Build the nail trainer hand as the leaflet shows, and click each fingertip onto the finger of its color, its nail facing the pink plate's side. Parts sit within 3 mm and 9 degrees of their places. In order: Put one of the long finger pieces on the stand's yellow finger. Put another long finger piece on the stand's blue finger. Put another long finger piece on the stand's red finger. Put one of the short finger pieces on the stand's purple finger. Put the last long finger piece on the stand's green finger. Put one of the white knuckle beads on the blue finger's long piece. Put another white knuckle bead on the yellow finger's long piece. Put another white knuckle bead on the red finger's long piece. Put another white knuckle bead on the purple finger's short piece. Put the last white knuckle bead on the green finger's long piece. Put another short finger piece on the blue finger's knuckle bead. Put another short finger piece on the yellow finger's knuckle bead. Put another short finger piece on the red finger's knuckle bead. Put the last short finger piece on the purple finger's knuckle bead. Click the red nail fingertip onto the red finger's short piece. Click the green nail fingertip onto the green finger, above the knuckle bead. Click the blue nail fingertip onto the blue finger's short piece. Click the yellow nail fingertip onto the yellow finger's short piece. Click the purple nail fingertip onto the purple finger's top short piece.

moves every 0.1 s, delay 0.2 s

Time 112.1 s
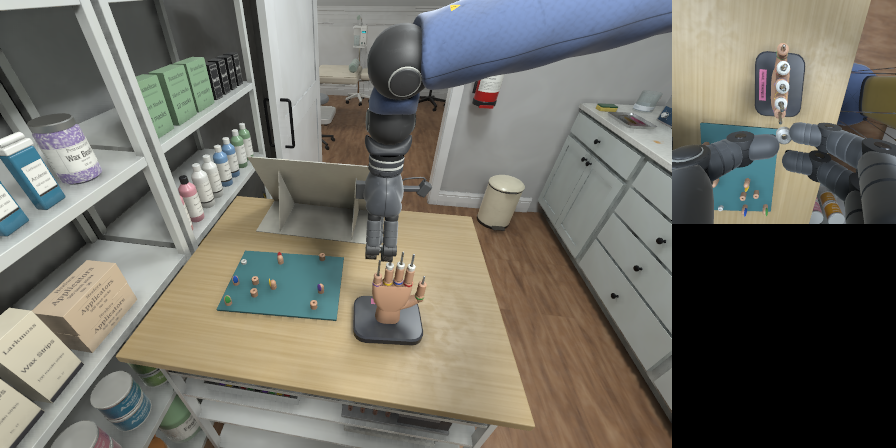C538 R520609366499600495494494400006t500484659i515514660m485509659e618488337

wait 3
R499498498
hold
Ri500494497
hold
hold
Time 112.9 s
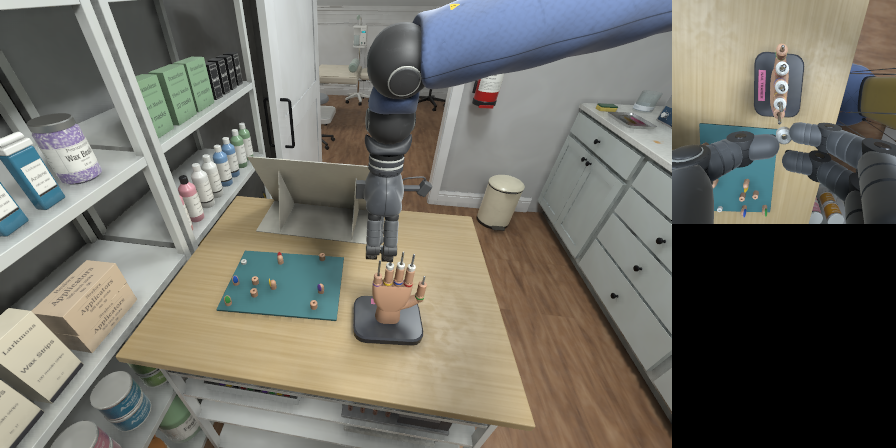C538 R520609366500600494494494400006t500484659i515514660m485509659e618488337

R499506500499500500500
R500512501498500501500
R500511501
R499507500
R499505499
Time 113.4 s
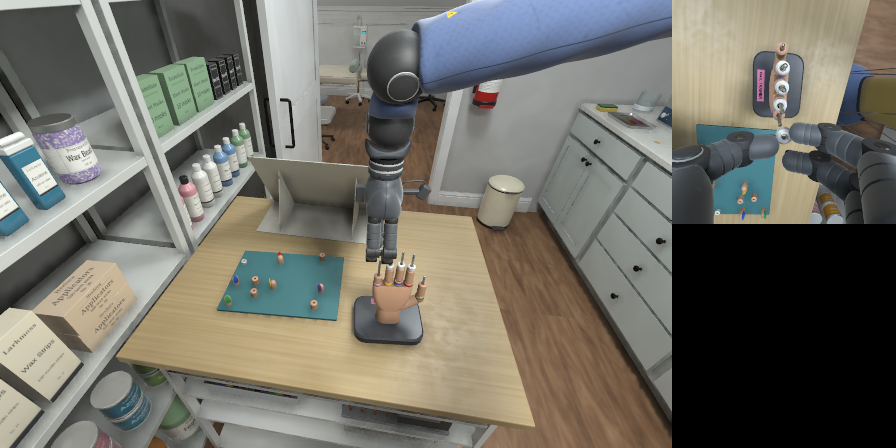C538 R520612366499600492494492400006t500484659i515514660m485509659e618491339

R499505499
R499504499
R498503499
R498503498
R499504498
